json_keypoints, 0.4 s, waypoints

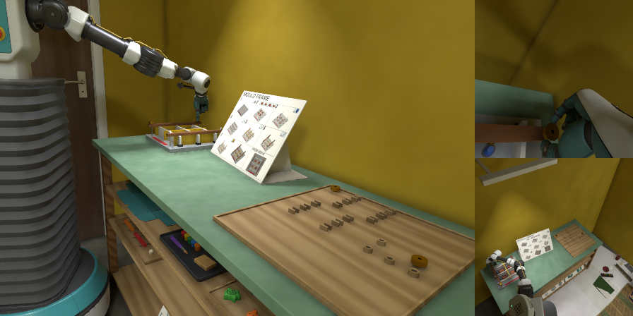R 386 -690 877, 0 0 -100, 100 -4 0, 17, tips 15 25 124, 15 69 125, 7 44 74, -10 40 66, -21 39 59. Base. Camera -1259 -631 1126, 95 -16 -27, -15 -99 5
{"arm": {"points": [386.2, -690.3, 996.8, 367.7, -689.4, 876.8, 404.3, -690.9, 876.8], "thumb": [15.4, 24.8, 124.2], "index": [15.3, 69.1, 125.3], "middle": [6.7, 43.9, 73.9], "ring": [-9.9, 40.3, 66.0], "little": [-21.4, 39.3, 59.5]}, "base": [0.0, 0.0, 0.000]}

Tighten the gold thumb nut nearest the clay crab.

{"arm": {"points": [385.5, -692.0, 997.0, 375.5, -689.6, 877.1, 395.0, -693.9, 877.0], "thumb": [15.4, 30.2, 123.7], "index": [15.3, 62.4, 124.9], "middle": [6.6, 43.8, 73.5], "ring": [-9.9, 40.2, 65.2], "little": [-20.8, 39.3, 59.0]}}
